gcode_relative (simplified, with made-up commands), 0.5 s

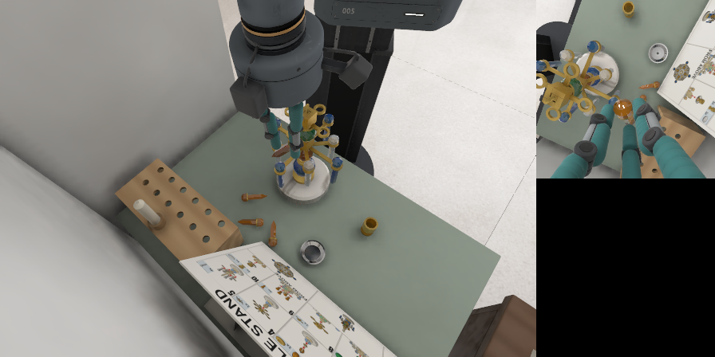R 503 -89 314, -6 5 -100, 78 63 -1, 26. Base. Camera 792 -33 706, -48 -17 -86, -21 97 -7

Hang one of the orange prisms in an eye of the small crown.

G91 G1 X-48.6 Y-26.3 Z6.6 A19.6 B2.6 C-0.4 S23.5
